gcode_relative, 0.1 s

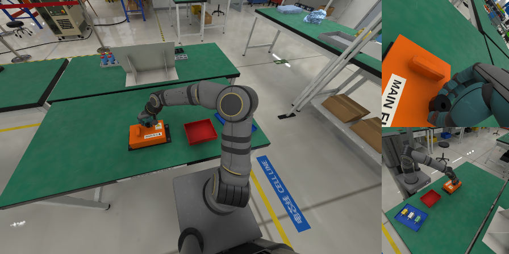R 457 265 80, 0 -2 -100, 42 91 -2, 24, tips 13 21 104, 17 57 105, 3 58 105. Base. Head -14 54. Camera 10 141 623, 57 -14 -81, -24 -97 0

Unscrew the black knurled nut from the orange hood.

G91 G1 X-0.1 Y-0.2 Z0.4 A0.0 B0.1 C12.3 S9.1
